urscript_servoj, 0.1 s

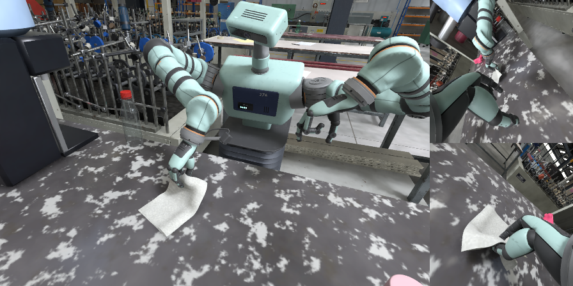R joints 136 43 -110 87 108 -83 122, 660 -74 50, -5 3 -100, 91 -41 -6, 0, tips 13 33 103, 14 44 104, 6 38 53. L joints 104 83 -50 98 151 -96 3, 545 216 193, 0 0 -100, -31 95 0, 36, tips 13 -6 105, 13 -72 105, 5 -37 62. Torso joints 81. Camera 1053 154 452, -80 -29 -52, -36 93 2
servoj([2.3720, 0.7578, -1.9172, 1.5237, 1.8908, -1.4440, 2.1208]) # right
rq_move(255) # right
set_thumb([0.013, 0.033, 0.103]) # right
set_index([0.014, 0.044, 0.104]) # right
set_middle([0.006, 0.038, 0.053]) # right
servoj([1.8103, 1.4543, -0.8664, 1.7095, 2.6381, -1.6717, 0.0518]) # left
rq_move(140) # left
set_thumb([0.013, -0.006, 0.105]) # left
set_index([0.013, -0.072, 0.105]) # left
set_middle([0.005, -0.037, 0.062]) # left
set_torso([0.081])

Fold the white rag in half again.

servoj([2.3220, 0.7523, -1.8646, 1.3649, 1.9777, -1.4514, 1.9329]) # right
set_thumb([0.016, 0.058, 0.090]) # right
set_index([0.019, 0.022, 0.092]) # right
servoj([1.8097, 1.4541, -0.8663, 1.7088, 2.6380, -1.6715, 0.0509]) # left
rq_move(141) # left
set_thumb([0.013, -0.005, 0.105]) # left
set_middle([0.005, -0.037, 0.063]) # left
